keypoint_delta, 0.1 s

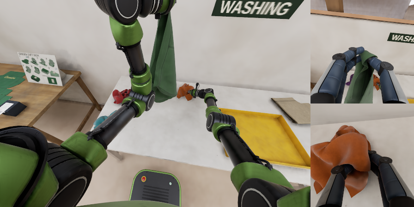R 355 747 721, 10 67 74, 99 0 -13, 0, tips 0 -6 146, 12 6 148, -12 3 146. L 24 68 506, 13 14 98, 99 0 -14, 0, tips 0 6 146, 12 -4 147, -12 -3 147. Base. Head 8 52. Camera 790, 0 79 61, 100 0 0

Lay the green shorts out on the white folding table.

R498499499t500518491i500484493m500491496 L500500500505499499496499500t500468478i500525485m500526484 B500500500
